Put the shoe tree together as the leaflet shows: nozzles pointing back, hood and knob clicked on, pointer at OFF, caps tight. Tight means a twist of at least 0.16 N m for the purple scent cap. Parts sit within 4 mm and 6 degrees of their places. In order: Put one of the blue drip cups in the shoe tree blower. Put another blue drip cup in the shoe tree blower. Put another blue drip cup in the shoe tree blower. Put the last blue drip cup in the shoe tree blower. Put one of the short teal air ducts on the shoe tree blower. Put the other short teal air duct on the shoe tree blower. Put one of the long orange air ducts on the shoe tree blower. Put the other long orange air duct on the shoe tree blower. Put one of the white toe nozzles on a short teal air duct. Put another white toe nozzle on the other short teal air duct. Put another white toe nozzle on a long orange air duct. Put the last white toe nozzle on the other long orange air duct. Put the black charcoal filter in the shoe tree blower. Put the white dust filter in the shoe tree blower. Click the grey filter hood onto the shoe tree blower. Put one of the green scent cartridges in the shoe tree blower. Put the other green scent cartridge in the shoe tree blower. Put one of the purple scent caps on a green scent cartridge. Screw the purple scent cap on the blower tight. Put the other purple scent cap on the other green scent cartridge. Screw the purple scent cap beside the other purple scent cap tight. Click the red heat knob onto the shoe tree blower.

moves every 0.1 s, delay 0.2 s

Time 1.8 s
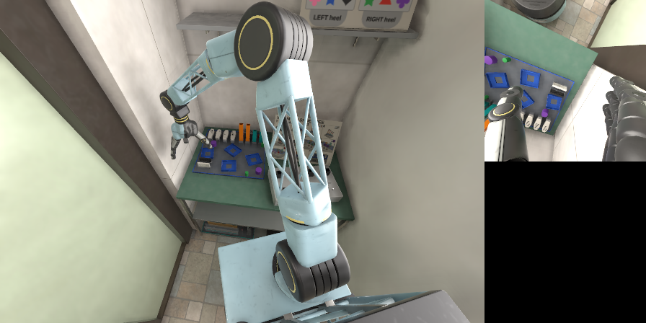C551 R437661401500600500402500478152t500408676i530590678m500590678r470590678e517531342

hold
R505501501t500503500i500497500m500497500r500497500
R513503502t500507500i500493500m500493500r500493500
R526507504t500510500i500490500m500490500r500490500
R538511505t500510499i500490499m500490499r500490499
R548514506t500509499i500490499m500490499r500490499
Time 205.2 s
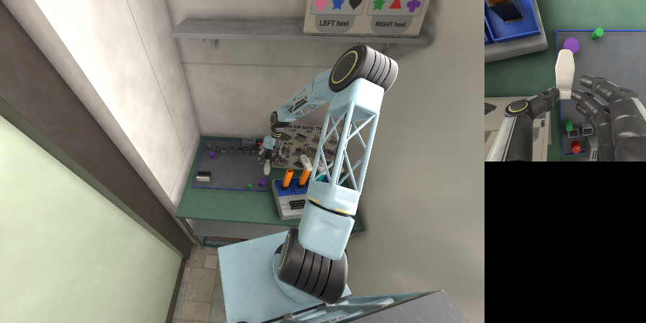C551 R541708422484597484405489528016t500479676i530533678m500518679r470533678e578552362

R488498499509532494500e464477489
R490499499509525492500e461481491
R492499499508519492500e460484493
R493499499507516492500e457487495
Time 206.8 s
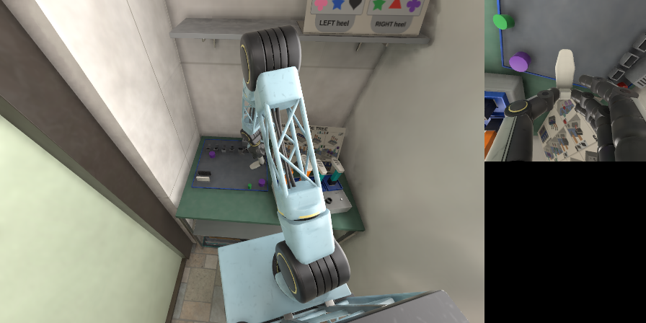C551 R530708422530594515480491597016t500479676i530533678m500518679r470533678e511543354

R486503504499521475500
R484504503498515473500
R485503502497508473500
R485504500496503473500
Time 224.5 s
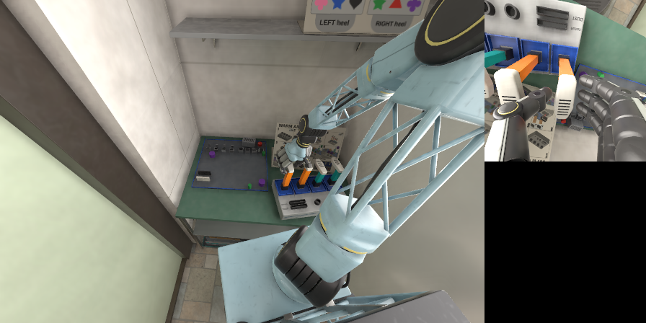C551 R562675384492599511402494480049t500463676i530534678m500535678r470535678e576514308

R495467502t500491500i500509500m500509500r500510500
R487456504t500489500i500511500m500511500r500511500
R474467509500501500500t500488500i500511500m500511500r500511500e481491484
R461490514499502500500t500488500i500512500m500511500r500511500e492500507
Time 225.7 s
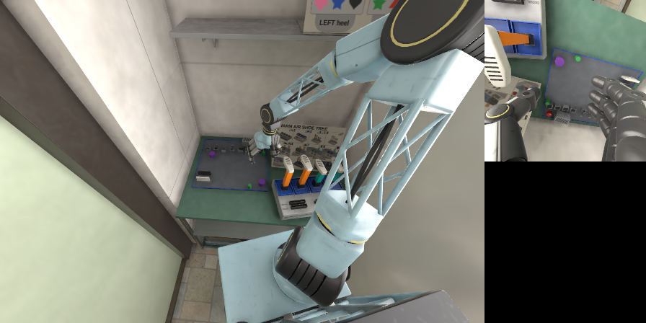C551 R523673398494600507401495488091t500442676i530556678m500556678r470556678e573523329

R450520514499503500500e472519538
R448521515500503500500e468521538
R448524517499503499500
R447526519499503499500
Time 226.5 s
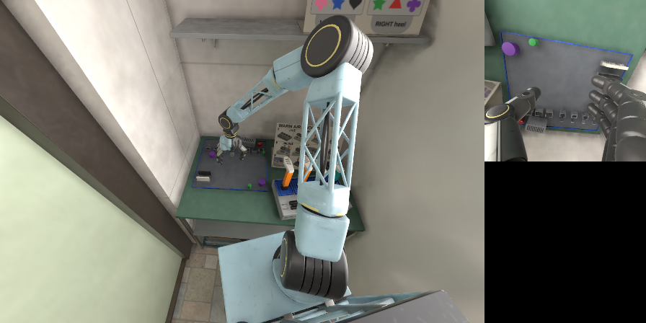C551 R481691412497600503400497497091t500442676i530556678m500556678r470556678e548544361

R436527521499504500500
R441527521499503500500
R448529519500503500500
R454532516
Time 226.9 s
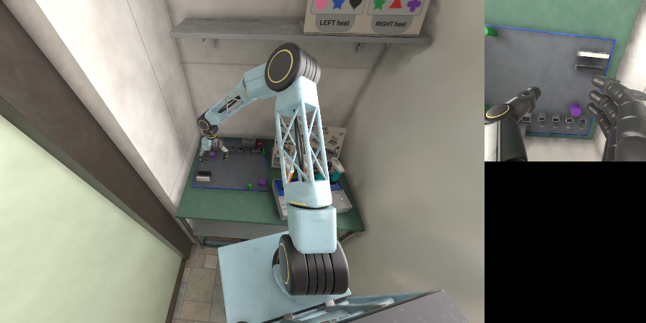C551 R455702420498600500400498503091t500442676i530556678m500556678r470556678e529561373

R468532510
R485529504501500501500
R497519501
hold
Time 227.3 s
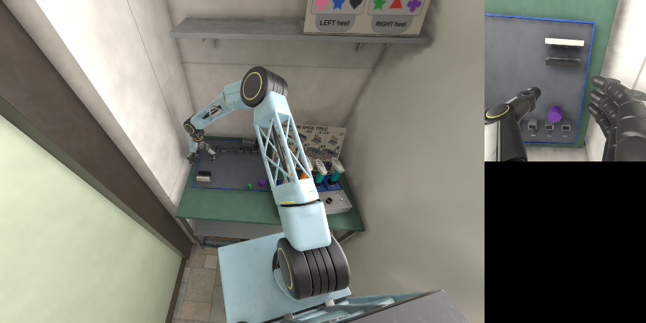C551 R439715425499600499400499505091t500442676i530556678m500556678r470556678e517575378

hold
R501499500
hold
hold
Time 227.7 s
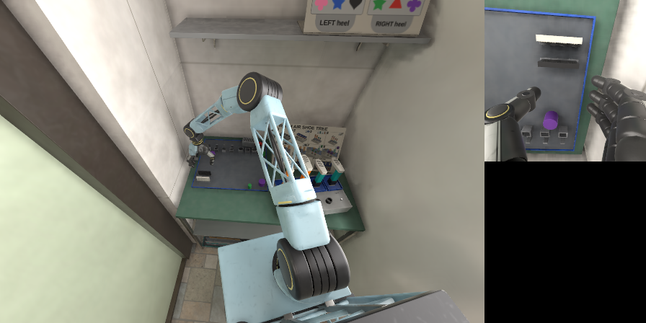C551 R438718426498600500400498505091t500442676i530556678m500556678r470556678e516576379

hold
B494500500
B481500500
B468500499
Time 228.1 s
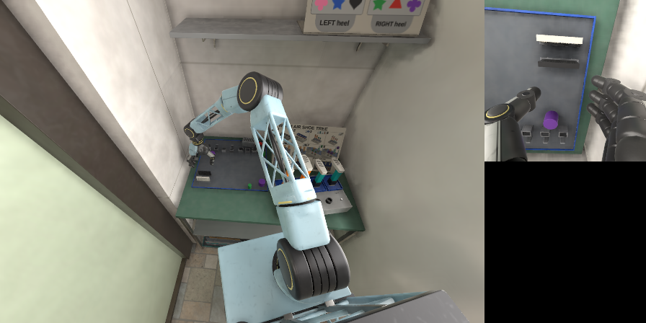C551 R438719425498600500400498505091t500442676i530556678m500556678r470556678e516576378

B465500498
B475500497
hold
hold
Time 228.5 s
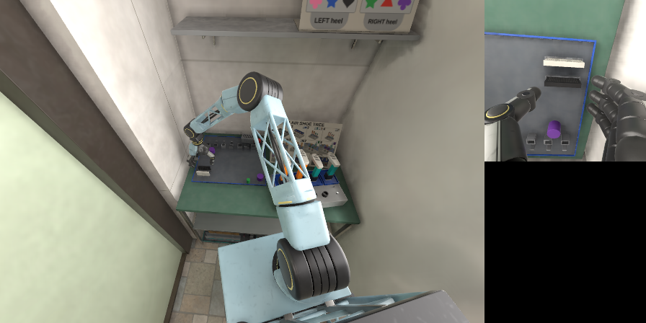C551 R438718426498600500400498505091t500442676i530556678m500556678r470556678e516576380

hold
hold
hold
hold
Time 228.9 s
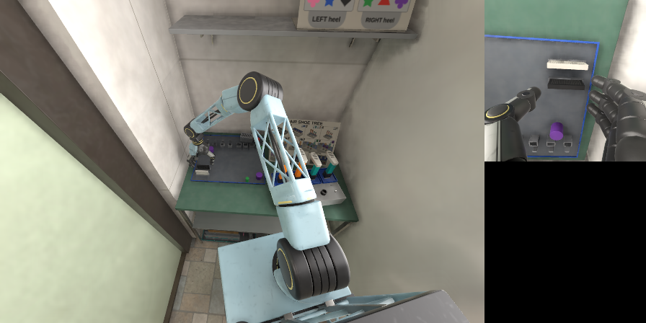C551 R438718426498600500400498505091t500442676i530556678m500556678r470556678e516576379

hold
hold
R499505499
R499510498
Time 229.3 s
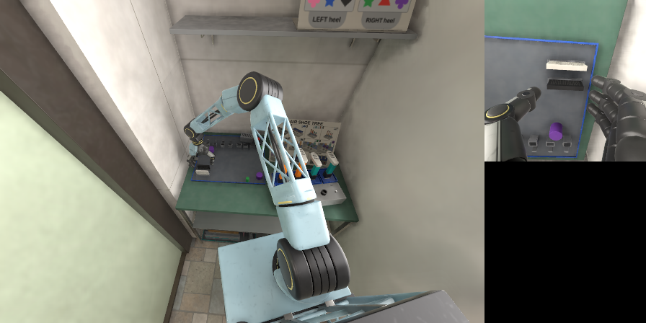C551 R438718426498600500400498505091t500442676i530556678m500556678r470556678e516576379

R499514498
R499514499
R499515500
R499513500
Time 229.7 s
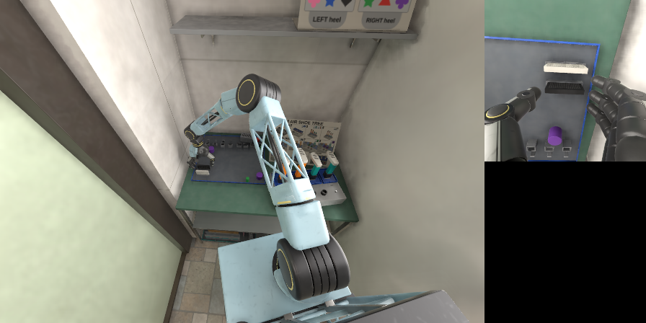C551 R438723425498600500400498505091t500442676i530556678m500556678r470556678e515579380

R499508499
R500503499
hold
hold
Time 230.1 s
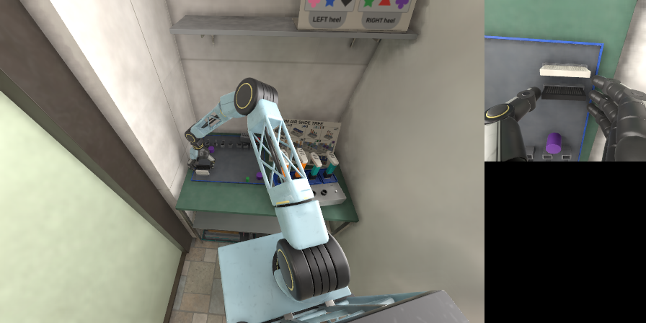C551 R437727425498600500400498505091t500442676i530556678m500556678r470556678e513581380

hold
hold
R501499500
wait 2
R500500500
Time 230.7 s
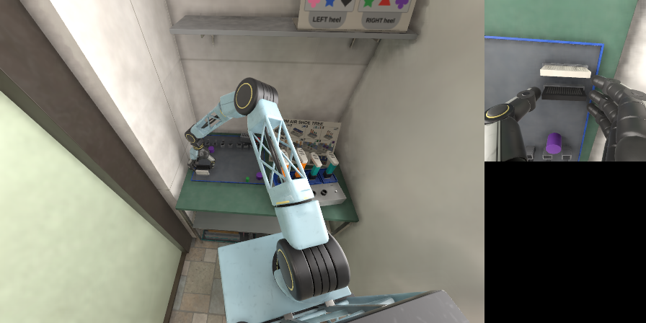C551 R438727425498600500400498505091t500442676i530556678m500556678r470556678e514581380

hold
hold
Rt500508500m500488500
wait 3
Rt500505500m500494500
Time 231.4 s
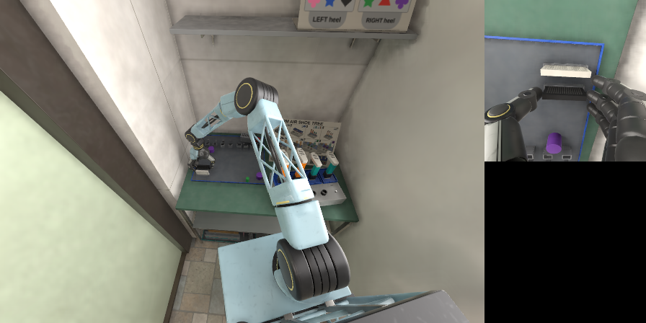C551 R438727425498600500400498505077t500447676i530556678m500548678r470556678e514581380

Rt500507500m500491499
Rt500509499m500489499
Rt500510499m500488499
Rt500511498m500487498
Rt500511498m500486498
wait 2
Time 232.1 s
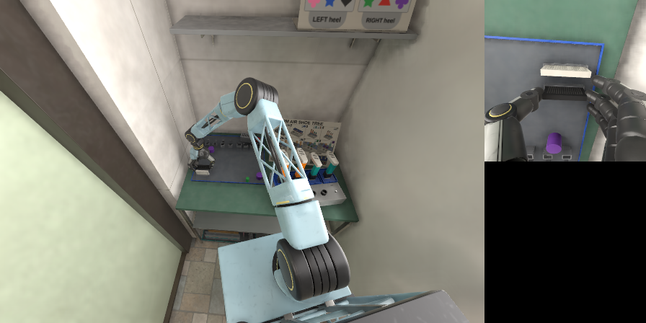C551 R438727425498600500400498505075t500449676i530556678m500547678r470556678e514581380

R501489500
R503478499
R511466494
R522464485
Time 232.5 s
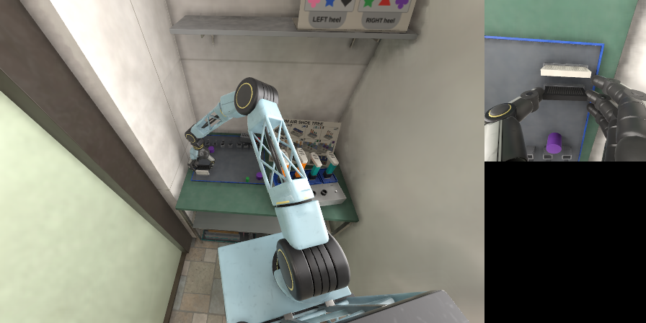C551 R438724425498600500400498505075t500450675i530556678m500548678r470556678e515578379

R537468474500499500500e532459485
R549476466499498500500
R556482462499498500500
R556483461499497500500
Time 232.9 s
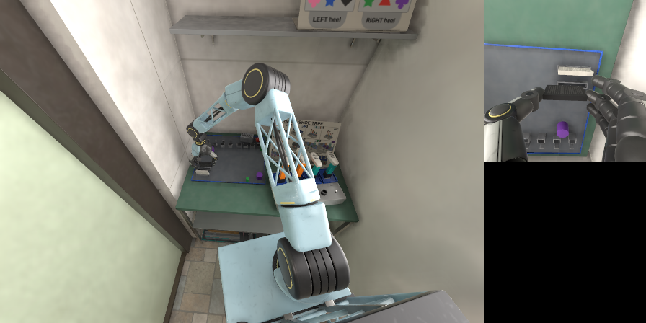C551 R448711418498600501400498504075t500450675i530556678m500548678r470556678e526562373

R554484461
R554485463499497499500
R556488464
R557489465499497500500
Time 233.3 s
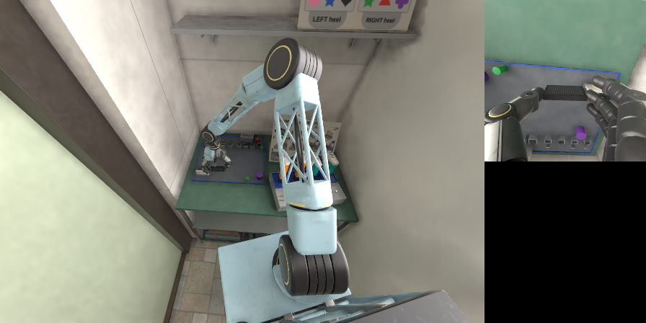C551 R470705402497600501400497501075t500450675i530556678m500548678r470556678e539546363

R558490468499497500500e537476475
R559490472
R561491474499498499500
R564491475499497499500
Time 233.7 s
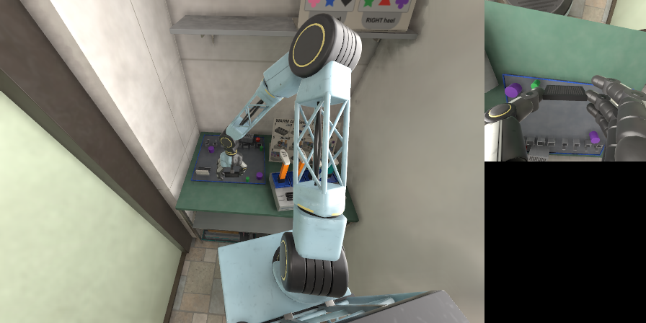C551 R493700389497600501400497497075t500450675i530556678m500548678r470556678e553535351

R566493476499497500500
R566496478499498500500
R565498481499498500500
R563499485499497499500e524489475
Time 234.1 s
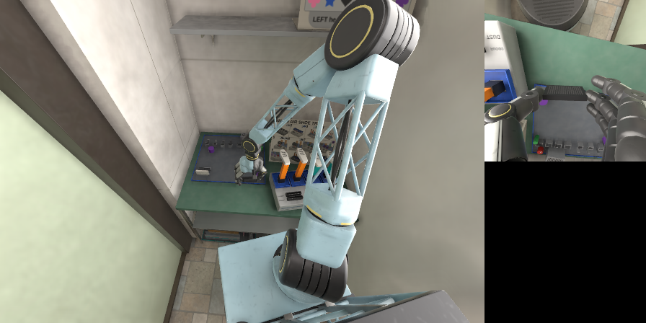C551 R519697379497600501400497493075t500450675i530556678m500548678r470556678e567527339

R565498487499497499500e513487475
R566496489e507487474
R568496489500498499500e508489475
R568497489500498500500e509492480
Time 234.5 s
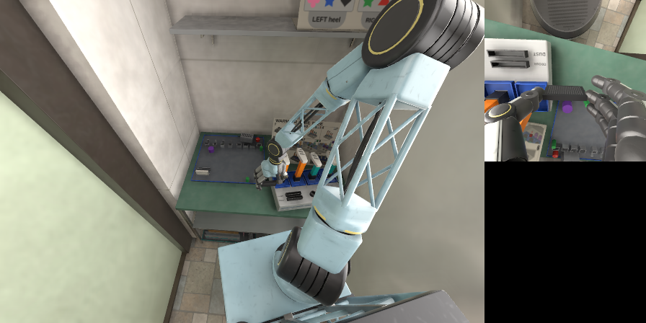C551 R545696372497600500401497489075t500450675i530556678m500548678r470556678e576523328

R558506491e514500492
R545515493500499499500e517508505
R526523497
R510523500
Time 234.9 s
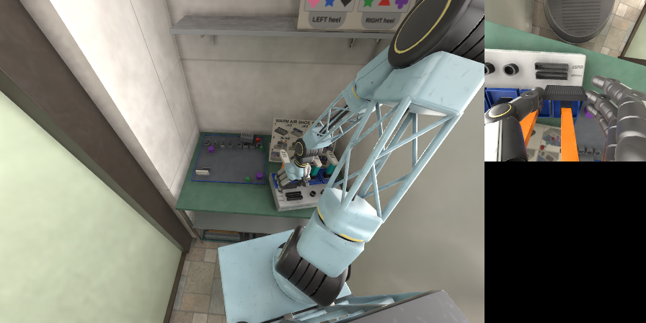C551 R570697368496600500401496487075t500450675i530556678m500548678r470556678e582523324

R500516501
hold
R499500500
hold
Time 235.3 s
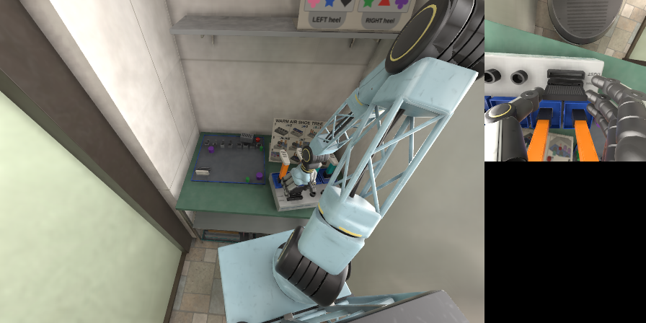C551 R575705368497600500401497487075t500450675i530556678m500548678r470556678e584527330

hold
hold
hold
R500501500
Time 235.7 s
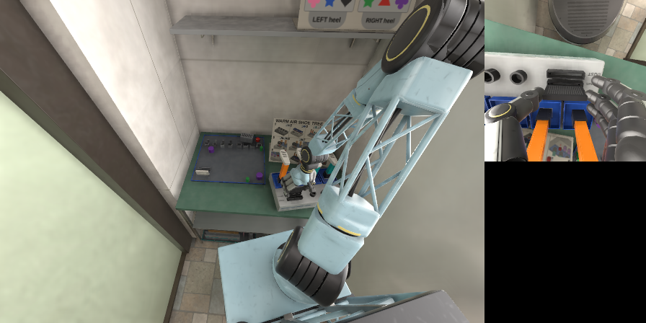C551 R574705368497600500401497487075t500450675i530556678m500548678r470556678e583526330

R499502500
R499504499
R499505499
R499506499
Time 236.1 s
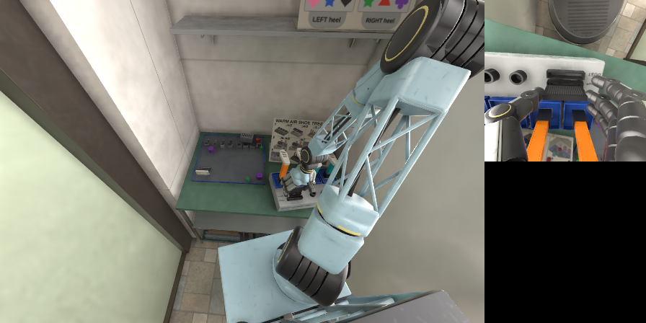C551 R574706368497600500401497487075t500450675i530556678m500548678r470556678e583527331

R500506500
R500506500
R500505500
R499505500
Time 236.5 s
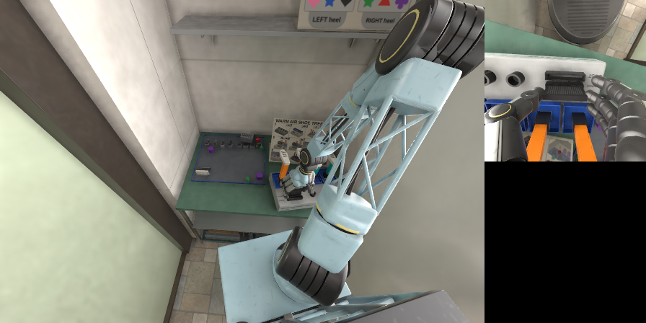C551 R574708368497600500401497487075t500450675i530556678m500548678r470556678e582528334

R500505499
R500506499
R499506500
R499505500
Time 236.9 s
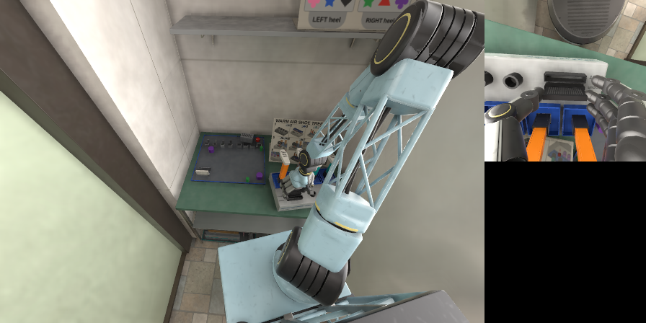C551 R574710367497600500401497487075t500450675i530556678m500548678r470556678e582530336

hold
hold
hold
hold
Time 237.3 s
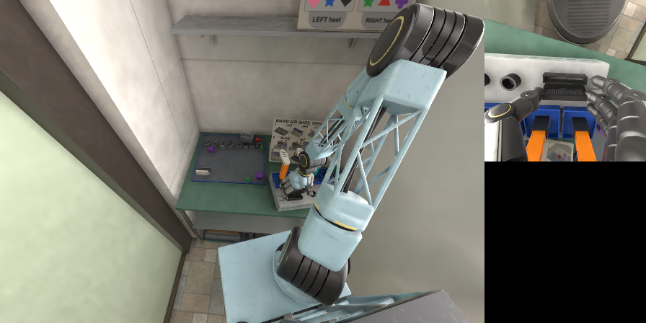C551 R574712367497600500401497487075t500449675i530556678m500547678r470556678e581531338

hold
Rt500500501m500498500
R501499500t500500501m500499500
Rt500500499m500501500
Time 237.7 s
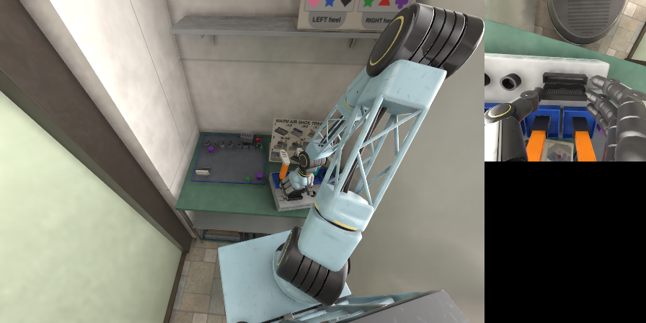C551 R574712367497600500401497487075t500449675i530556678m500548678r470556678e581531338

Rt500500499i500501500r500501500
Ri500502500r500502500
Rt500499500i500503500m500501500r500503500
R500500500t500496500i500505500m500504500r500505500
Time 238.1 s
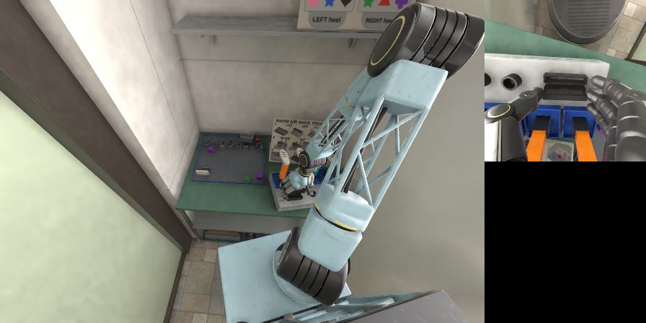C551 R574711367497600500401497487078t500448675i530556678m500549678r470556678e582531337

Rt500495500i500503500m500505500r500503500
Ri500501500r500501500
R500499500t500496501m500504500r500499500
R499491500i500499500r500498500
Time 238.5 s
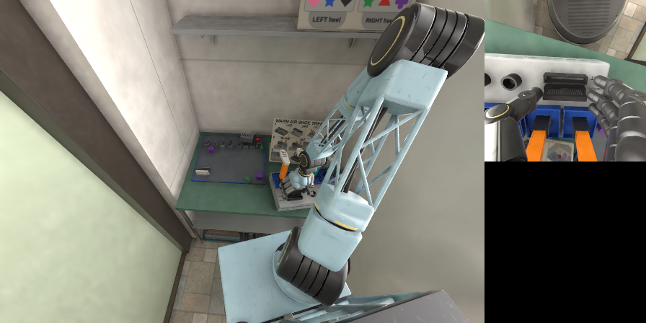C551 R574711367497600500401497487086t500444675i530560678m500554678r470560678e582531337

R497481501i500498500
R488471501i500497500r500497500
R478467502i500497500
R460475503499501500500e480485483
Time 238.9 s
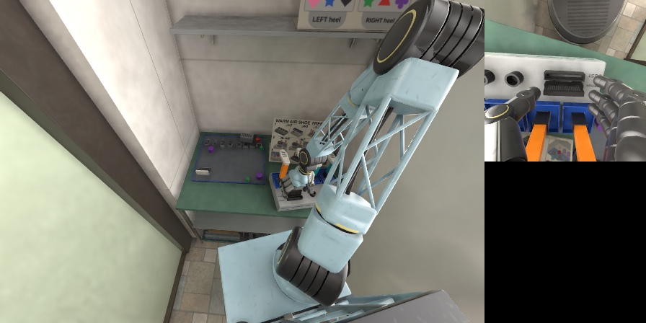C551 R572705368497600500401498487091t500441676i530559678m500556678r470558678e581526331

R447487505499502500500e472492500
R439497506
R440499505500502500500
R441500504500502501500
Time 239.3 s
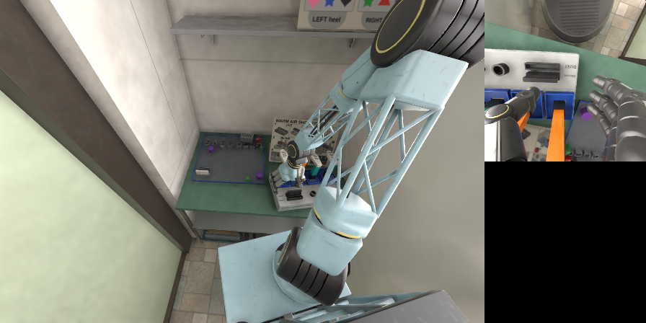C551 R553698369498600499401498489092t500441676i530557678m500556678r470557678e570521328

R442500506500503501500
R441501509
R440502511500502500500
R439502512500503500500
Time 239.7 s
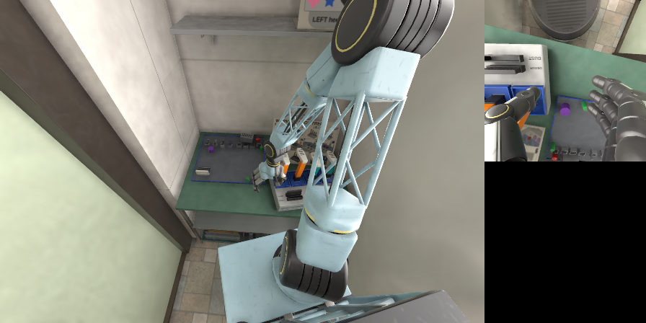C551 R529698372498600500400498492092t500441676i530557678m500556678r470557678e554522334

R438503516
R436504518500502501500
R435506520500502501500
R435508522500503501500
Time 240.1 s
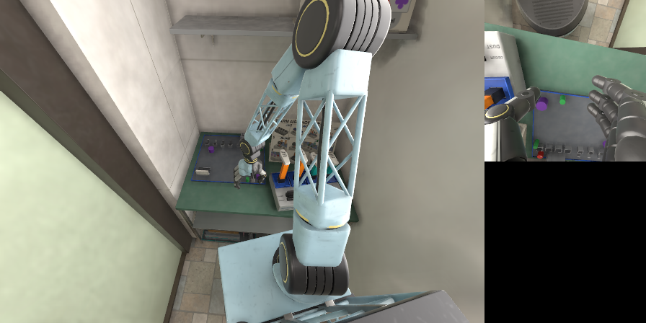C551 R508699377499600499400499495092t500441676i530557678m500556678r470557678e542524338

R437510525500503500500
R440510528
R443509531501502501500
R446508534501503501500
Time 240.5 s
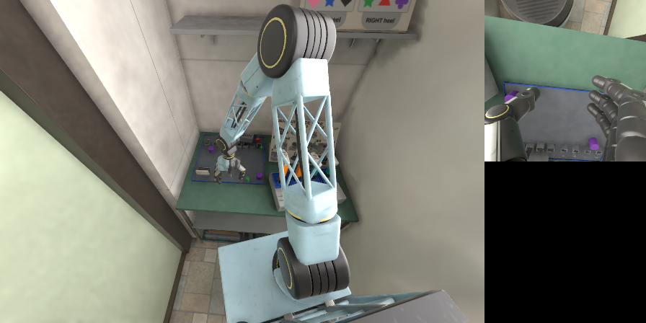C551 R479703388499600499400499499092t500441676i530557678m500556678r470557678e524534349

R446509536501503501500
R445512537501502500500
R445514535501502500500
R448517532501502501500
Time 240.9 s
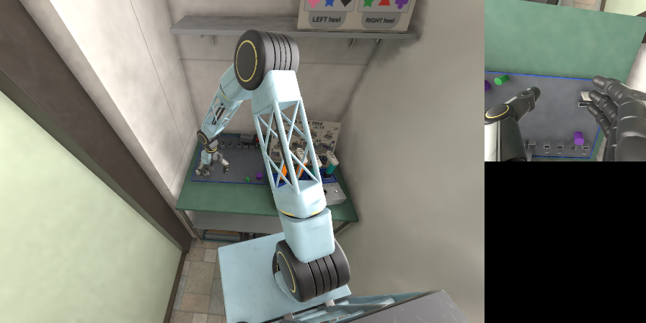C551 R457707402499600499400499503092t500441676i530557678m500556678r470557678e512546357

R455520528501502501500
R468523521
R484524511
R497519503
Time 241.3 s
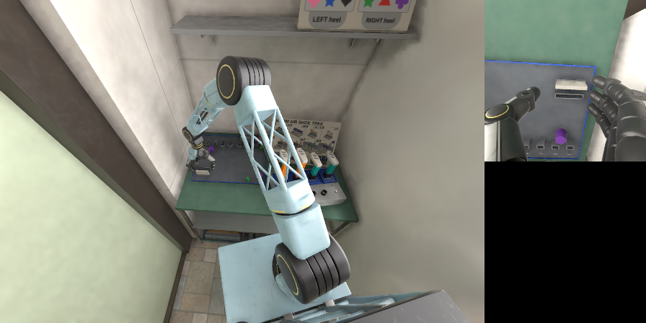C551 R438715413499600499400499506092t500441676i530557678m500556678r470557678e500561364

R502510500
hold
hold
hold
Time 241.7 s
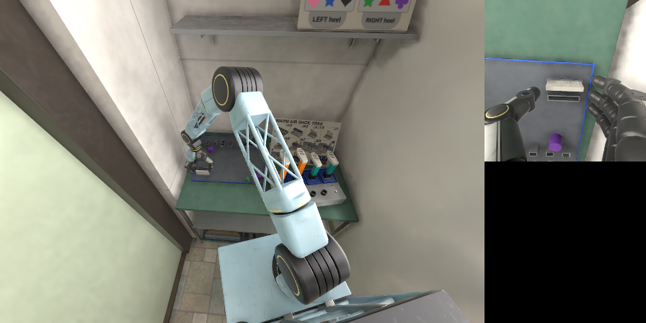C551 R437720415499600499400499506092t500441676i530557678m500556678r470557678e498564366

R502505500
R503509499
R503513499
R501513500
